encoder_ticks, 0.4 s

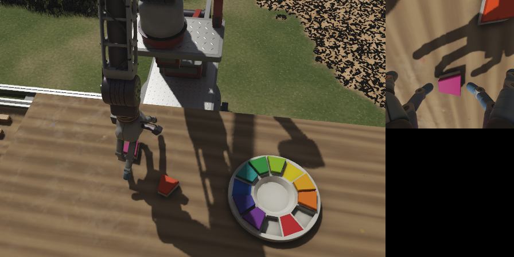R joints 0 33 120 0 27 11, 742 -1 874, 0 0 -100, 98 -19 0, 126, tips 18 -98 131, 18 104 128, -18 43 146, -18 -43 147. Torso joints 430. Camera 1249 227 1716, -57 -7 -82, -12 99 0
2050,2425,3416,2047,2352,2171,126,18,-98,131,18,104,128,-18,43,146,-18,-43,147,430

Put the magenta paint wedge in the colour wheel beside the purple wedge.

2049,2432,3417,2047,2343,2171,126,18,-98,132,18,104,128,-18,43,146,-18,-43,147,430
